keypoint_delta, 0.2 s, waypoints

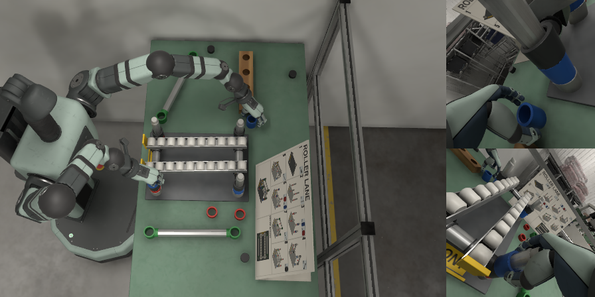R -218 1516 493, -1 100 -1, 98 0 -19, 33, tips 12 15 104, 19 60 105, 5 60 105, -9 36 47. L 138 1612 768, 0 100 0, -86 0 51, 57, tips 13 -5 104, 20 -74 106, 5 -74 106, -8 -34 55. Base. Camera 1656, 2 93 37, 100 -2 0

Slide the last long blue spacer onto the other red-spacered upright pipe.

R500500500514500497486500503t500504500i500498500m500498500r500500500 L500500500506500496494500504t500494500i500504500m500505500r500500500 B500500500
